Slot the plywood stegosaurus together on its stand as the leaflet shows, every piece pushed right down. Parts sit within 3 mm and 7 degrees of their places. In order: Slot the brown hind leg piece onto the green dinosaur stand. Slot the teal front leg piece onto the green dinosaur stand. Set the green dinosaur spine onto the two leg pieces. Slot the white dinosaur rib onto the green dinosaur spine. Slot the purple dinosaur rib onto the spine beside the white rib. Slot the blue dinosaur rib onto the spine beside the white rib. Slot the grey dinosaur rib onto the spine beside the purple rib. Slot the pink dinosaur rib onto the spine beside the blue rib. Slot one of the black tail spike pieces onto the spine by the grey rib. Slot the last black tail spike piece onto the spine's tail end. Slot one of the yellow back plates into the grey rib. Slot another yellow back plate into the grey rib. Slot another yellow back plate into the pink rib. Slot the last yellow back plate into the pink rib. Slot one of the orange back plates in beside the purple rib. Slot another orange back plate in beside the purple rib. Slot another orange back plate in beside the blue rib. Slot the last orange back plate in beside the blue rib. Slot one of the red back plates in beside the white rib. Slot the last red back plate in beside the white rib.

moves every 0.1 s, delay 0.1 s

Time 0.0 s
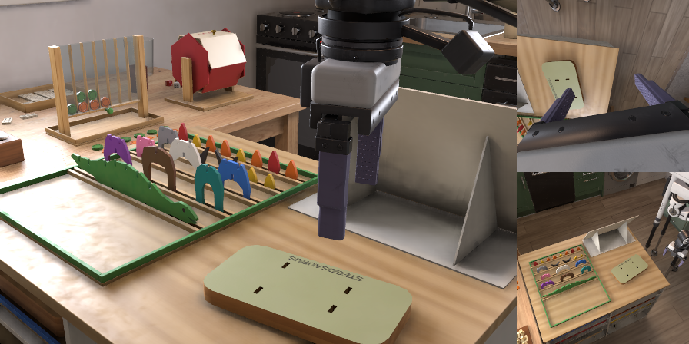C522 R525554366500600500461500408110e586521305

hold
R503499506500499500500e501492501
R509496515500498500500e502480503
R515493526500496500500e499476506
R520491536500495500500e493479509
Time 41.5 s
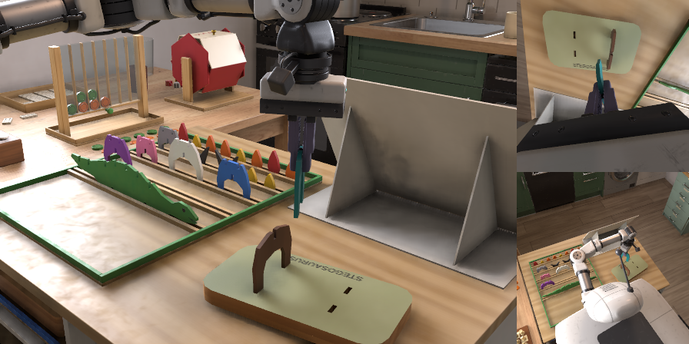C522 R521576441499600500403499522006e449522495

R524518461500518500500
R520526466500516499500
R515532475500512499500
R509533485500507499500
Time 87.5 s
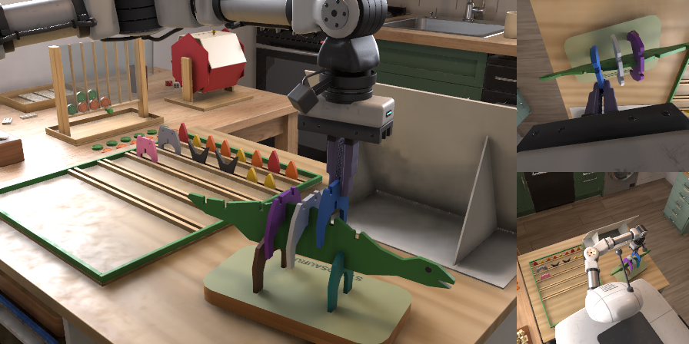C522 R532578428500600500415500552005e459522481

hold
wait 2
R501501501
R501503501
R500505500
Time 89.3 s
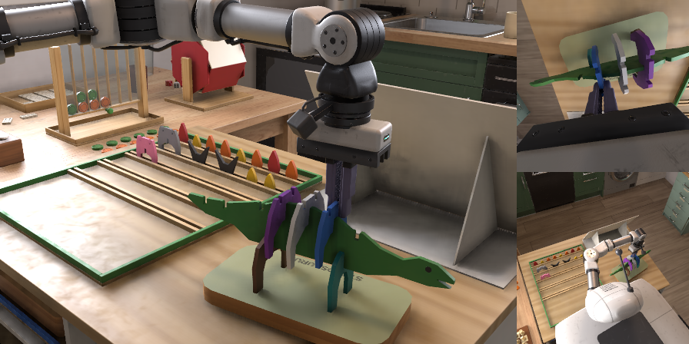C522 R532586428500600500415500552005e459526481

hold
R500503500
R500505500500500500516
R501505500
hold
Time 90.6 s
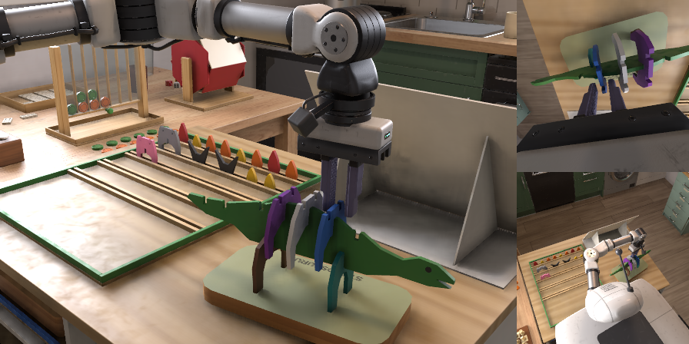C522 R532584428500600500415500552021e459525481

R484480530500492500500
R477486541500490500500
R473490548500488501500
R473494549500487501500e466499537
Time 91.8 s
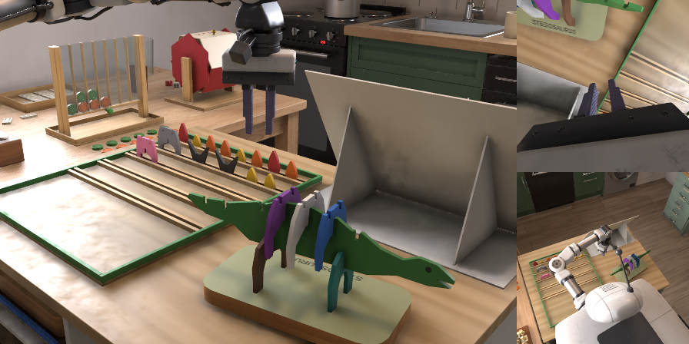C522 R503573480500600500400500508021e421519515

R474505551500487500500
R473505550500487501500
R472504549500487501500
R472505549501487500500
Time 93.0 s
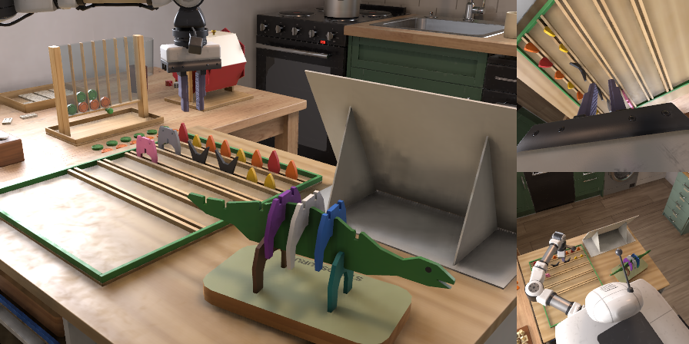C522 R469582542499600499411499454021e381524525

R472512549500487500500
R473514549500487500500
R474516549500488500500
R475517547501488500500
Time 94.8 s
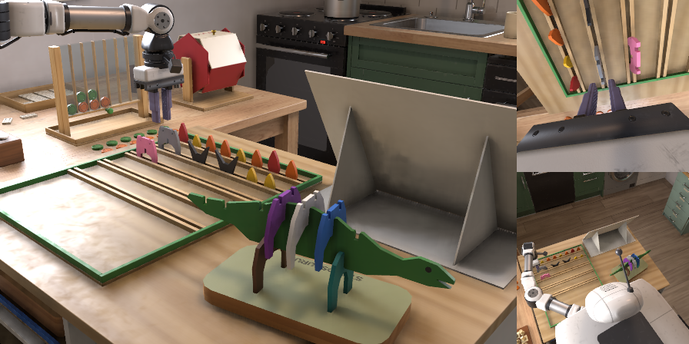C522 R447601582500600500434500425021e377534525

R501520500500500500496
R499513500
R500505500
R500501500500500500506
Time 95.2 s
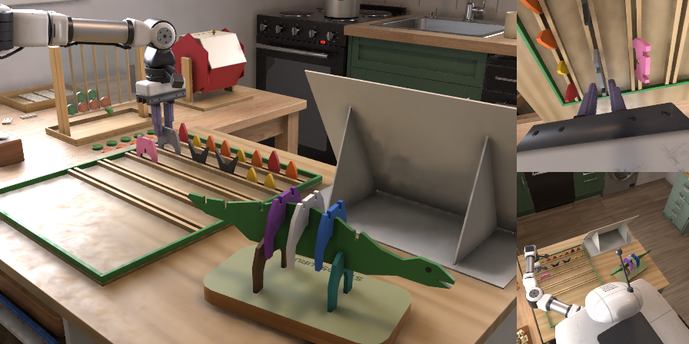C522 R448609582500600500433500426021e378538525

R500500500
R500500500500500500483
hold
hold
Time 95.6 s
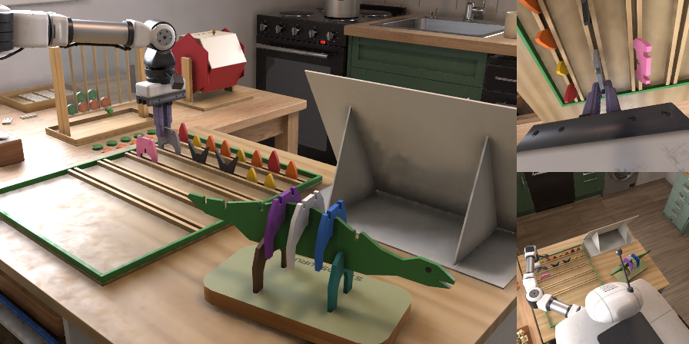C522 R448609582500600499433500426006e378539525

hold
R500495500
R500485500
R502472495500502500500
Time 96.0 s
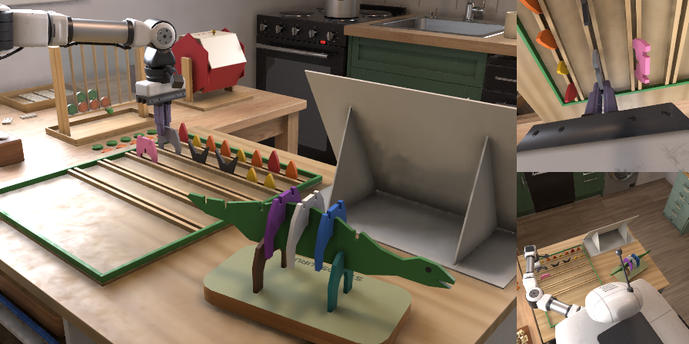C522 R448608582500600500433500426005e378538525

R506461486500505500500e494482500
R512457474500507500500e492480499
R517459464500510500500e493482499
R519465458499512500500e496483499
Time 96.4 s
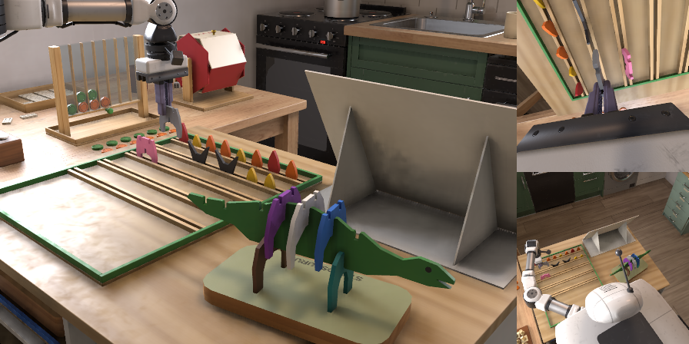C522 R451592575500600500428500431005e376531525

R519471454499513500500
R520477452499513500500
R521480452500514500500
R521482451499514500500
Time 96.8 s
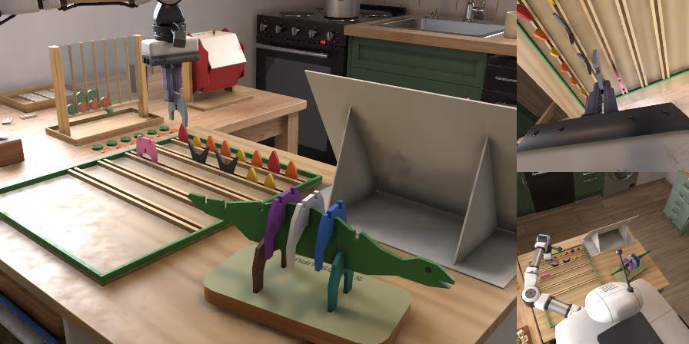C522 R459580556500600500416500445005e374525525

R521483448499514501500
R521485447499515501500
R521487446500515500500
R521489447500515500500
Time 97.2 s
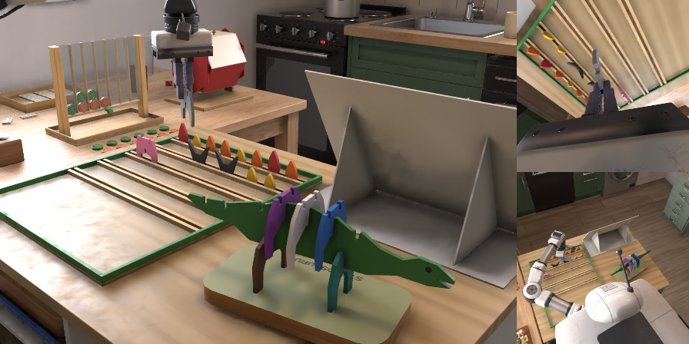C522 R468574535499600500407499464005e378520524

R522489447499515500500
R523490447499515500500
R524491448499514500500
R523491448500514500500
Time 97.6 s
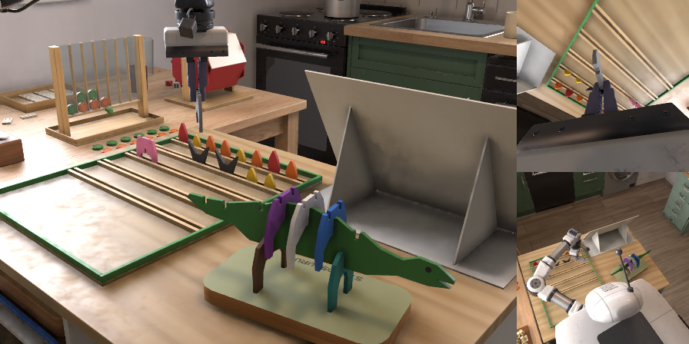C522 R477570513499600500401499484005e387517524

R523493447500515500500
R522495447500515499500
R523496448499515499500
R522497447499515500500
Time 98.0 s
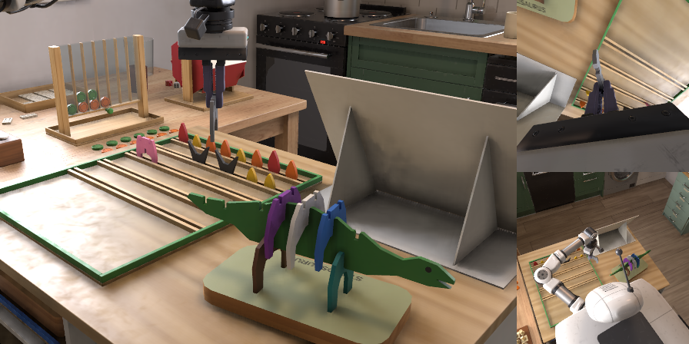C522 R487567492500600500400500505005e400515522

R522499446499515500500
R523501445500515500500
R524504446500515500500
R524507446500515500500
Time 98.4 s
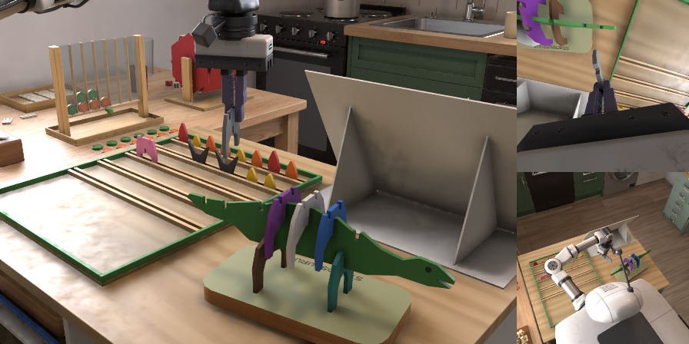C522 R496566469499600500404499527005e417514516

R522509448499515500500
R520513452499514499500
R518519458500512499500
R513522468500509499500
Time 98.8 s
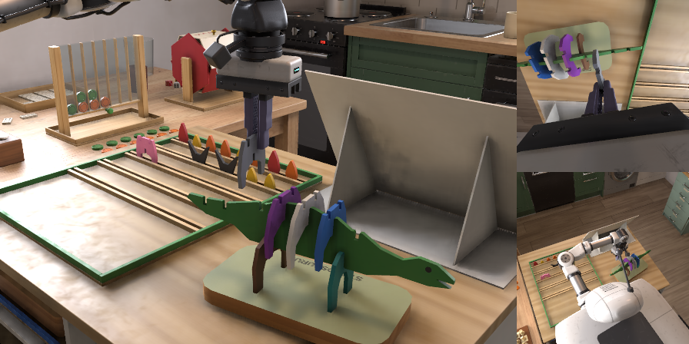C522 R505571449499600500411500546005e434516507

R508521481500505500500
R504516492500502500500
R502511498
R501506500
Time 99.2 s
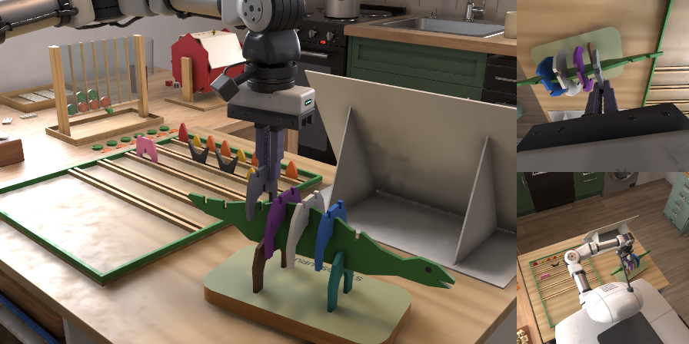C522 R509579442499600500414499552005e441520502

R500503500
hold
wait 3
R500501500500501500500
R500504500
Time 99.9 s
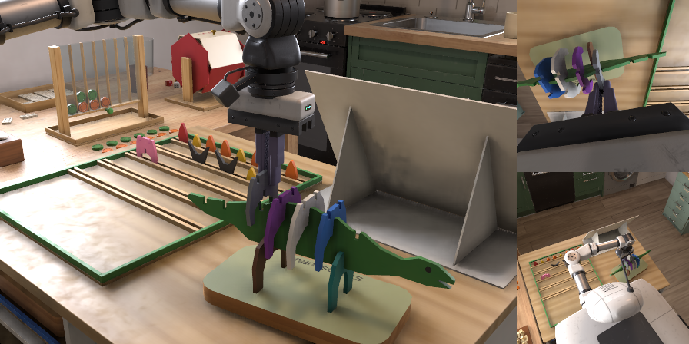C522 R509580442499600500414500552005e442521502

R500506500
R500507500
R500506499
R500506499
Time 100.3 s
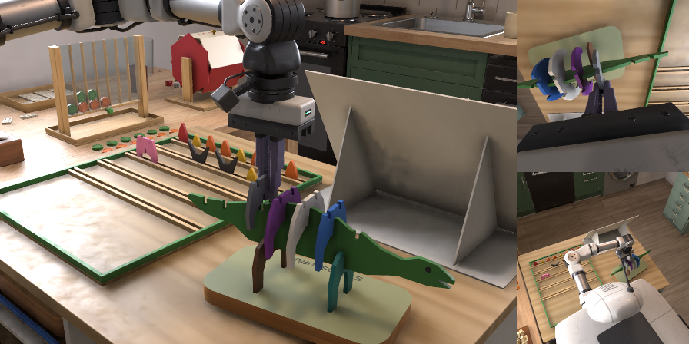C522 R509582442499600500415499552005e442522502

R500506500
R500506500
R500506500
R500506500
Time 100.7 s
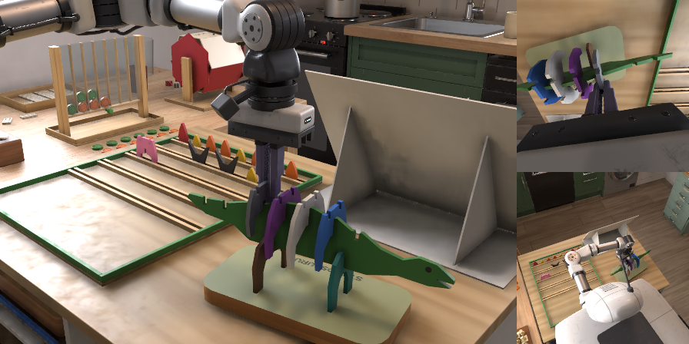C522 R509585441499600500415500552005e442523502

R500506500
R500506500
R500504500
R500502500
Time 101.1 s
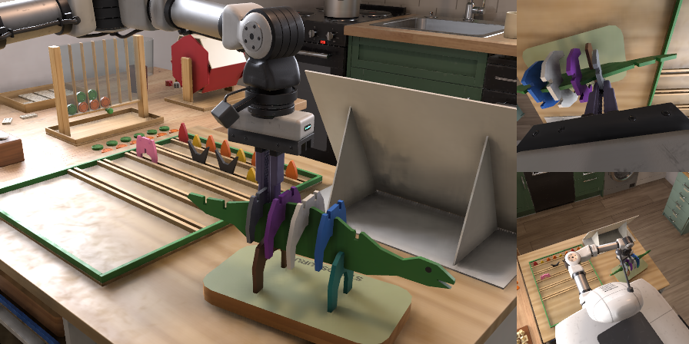C522 R509587441499600500415499552005e442524502

hold
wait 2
R500502500
R500503500500500500516
R500503500
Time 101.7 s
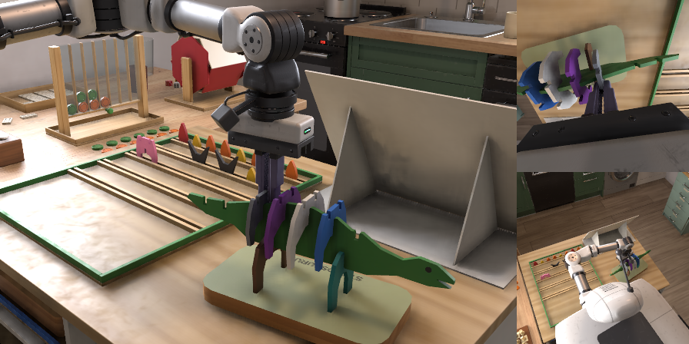C522 R509588441499600500415499552005e442525502

hold
hold
hold
hold
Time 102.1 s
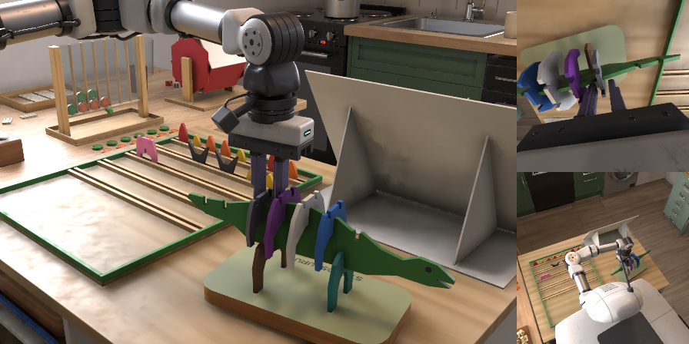C522 R509589441499600500415499552021e442525502

R500498500
R500490500
R499481500
R495478506500498500500
R490481514500496500500
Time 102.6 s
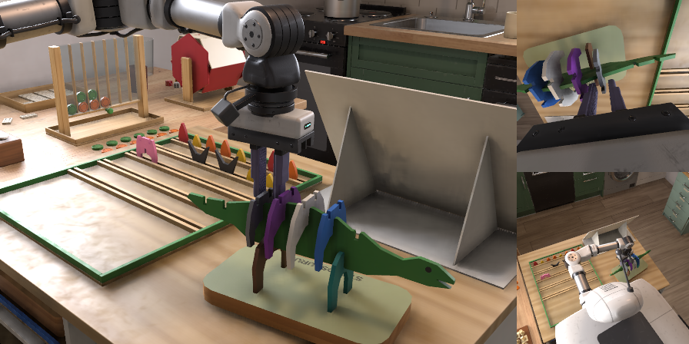C522 R509585441499600500415500552021e442523502

R484486529500491500500
R477490540499488500500
R473494549500485500500e457501529
R471497552500484500500e454502527
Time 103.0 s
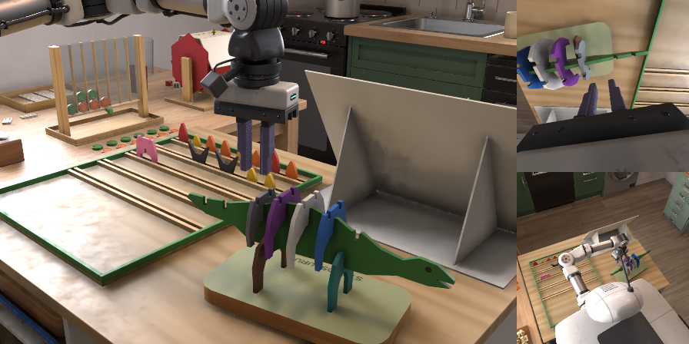C522 R502578452500600500409500543021e432519509

R471500552500484501500e452500524
R471501551500484501500
R471502551500484501500
R472503552500484500500
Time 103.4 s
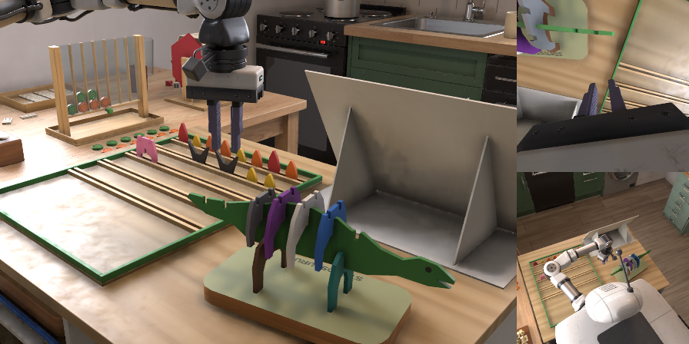C522 R490578473500600499402500521021e412520519

R472504552500484500500
R473504552500484500500
R473504552501484501500
R473505553501484501500
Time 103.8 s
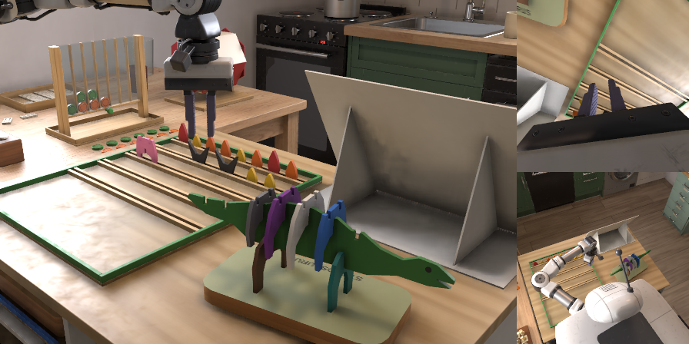C522 R478579494500600499400500498021e393521524

R472506552500484500500
R471507551500484500500
R470507551501484500500
R470508551501484500500
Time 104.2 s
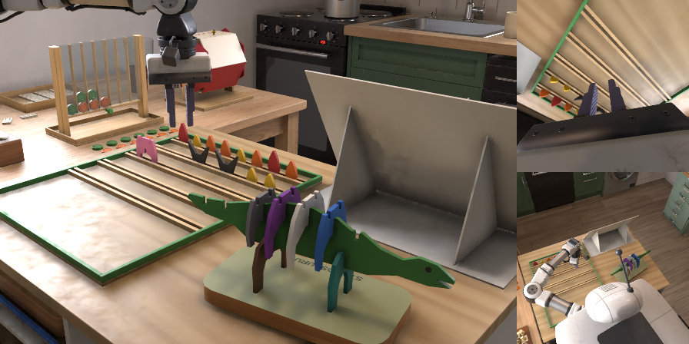C522 R467582516500600499403500475021e377522524

R471510551500484500500
R472512551500484501500
R474513550500484501500
R474515550501484500500
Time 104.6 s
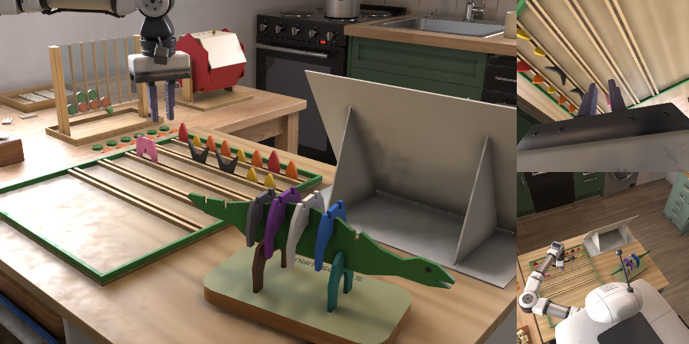C522 R454586536500600499411500454021e365524523

R473516550501484500500
R473517549501485500500
R476518544500487500500
R480519536500489500500
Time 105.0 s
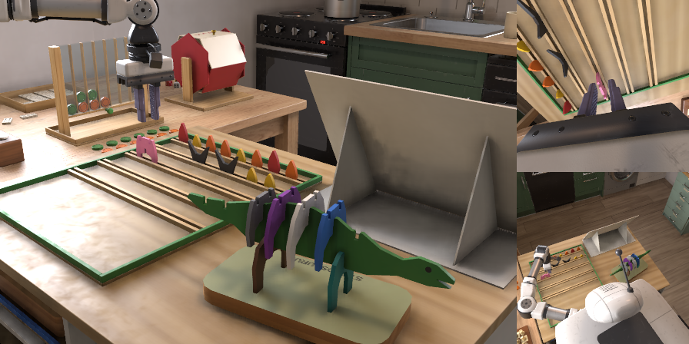C522 R443592557500600500424500435021e360527523

R487519524501492500500
R493517514501495500500
R497512506
R499506502
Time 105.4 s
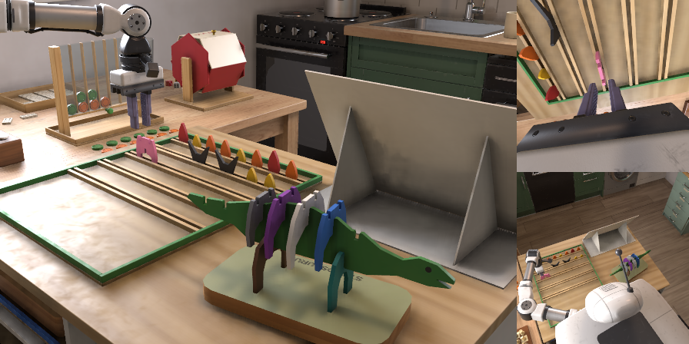C522 R437600568500600499432500426021e360532523

hold
R500500499
hold
hold
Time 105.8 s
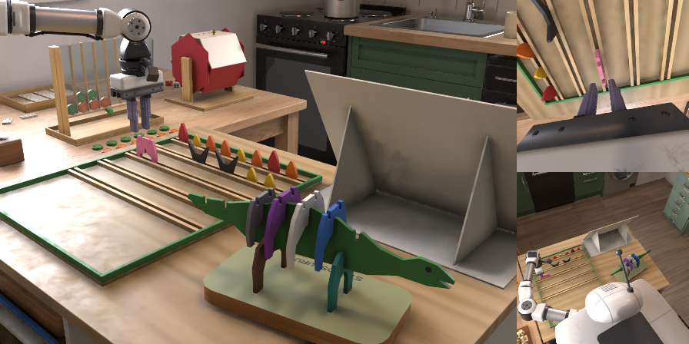C522 R437601568500600500433500426021e360532523

hold
R500508500
R500517499
R500522499
R500519499500500500496e501515500
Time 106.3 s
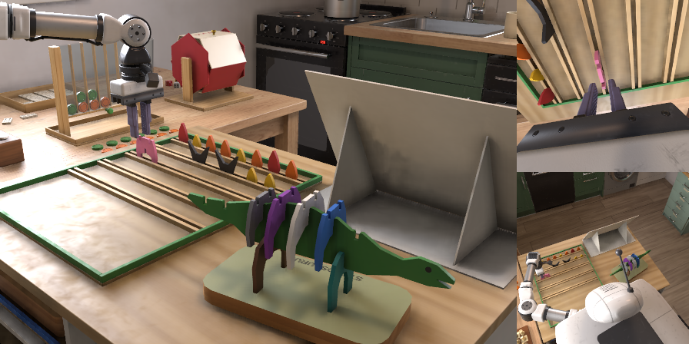C522 R437606568500600500433500426021e360534523

R501512500e501511500
R501506500e501504500
R500503500
hold
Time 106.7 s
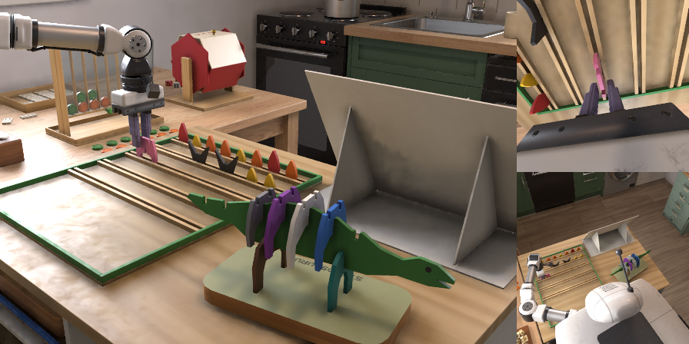C522 R437610568500600500433500426017e360538523

hold
R500500500500500500483
hold
hold
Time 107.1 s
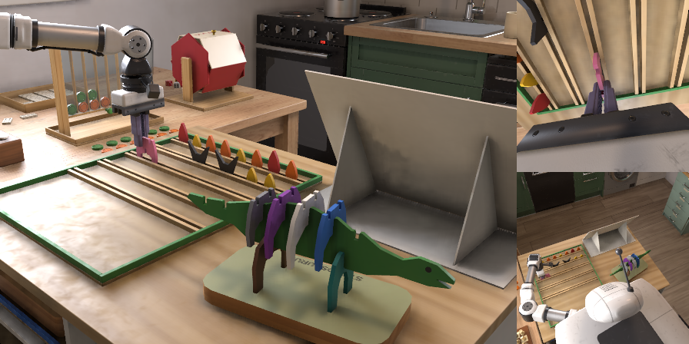C522 R437610568500600500433500426006e360538523

hold
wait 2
R500489499
R501477497500501500500
R509466489500504500500
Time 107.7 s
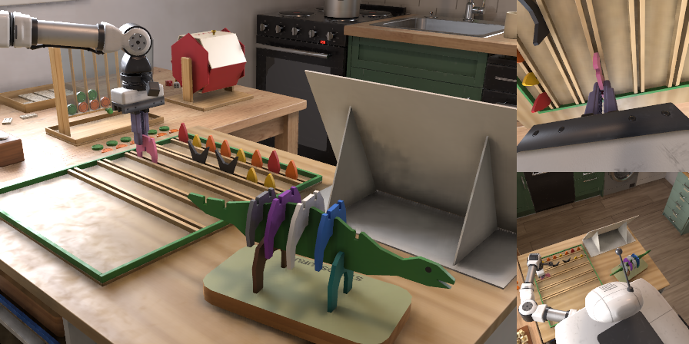C522 R437608568500600500433500426005e360537523

R517462478500507500500
R525463468500509500500
R527467462500510500500
R530472457499511500500
